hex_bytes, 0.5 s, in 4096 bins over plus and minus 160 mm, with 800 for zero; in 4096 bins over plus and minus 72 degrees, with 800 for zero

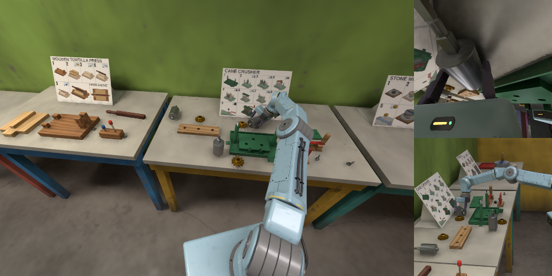R 325 664 782, -28 95 12, 55 26 -79, 66. Base. Camera 695, 0 71 71, 100 0 0

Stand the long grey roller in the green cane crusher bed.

8027E684C800800800A38800800800
